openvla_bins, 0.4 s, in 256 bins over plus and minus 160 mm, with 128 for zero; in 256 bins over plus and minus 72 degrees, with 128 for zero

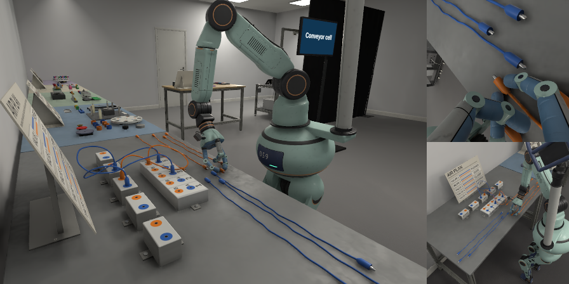R 30 92 950, 34 89 -31, -40 44 81, 26, tips 0 28 102, 15 9 146, -16 8 146. Base. Camera 390, 1 -95 -30

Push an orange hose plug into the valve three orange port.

129 134 129 128 133 130 47 128 128 128 128 128 128 129 129 128 128 128 128
